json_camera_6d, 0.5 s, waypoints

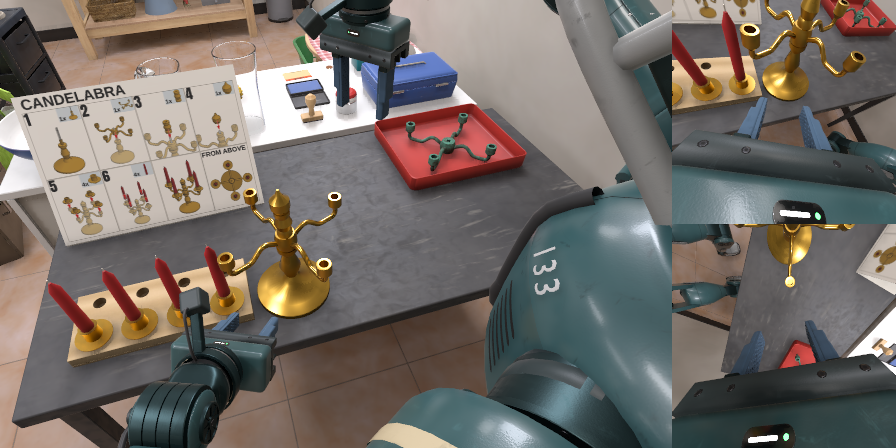R 38 -177 602, 3 70 71, -81 -41 43, 58. L -116 140 576, 14 -18 97, 99 8 -13, 46. Base. Camera 635, -3 -70 -71
{"right": {"position": [0.038, -0.177, 0.602], "rotation": [-0.592, 0.585, -0.555, -0.806, -0.406, 0.432], "gripper": 0.058}, "left": {"position": [-0.116, 0.140, 0.576], "rotation": [0.058, -0.981, -0.185, 0.988, 0.082, -0.127], "gripper": 0.046}, "base": [0.000, 0.000, 0.000]}

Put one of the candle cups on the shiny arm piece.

{"right": {"position": [0.099, -0.216, 0.621], "rotation": [-0.715, 0.508, -0.480, -0.699, -0.493, 0.518], "gripper": 0.062}, "left": {"position": [-0.184, 0.164, 0.604], "rotation": [-0.039, -0.983, -0.177, 0.999, -0.038, -0.006], "gripper": 0.046}, "base": [0.000, 0.000, 0.000]}
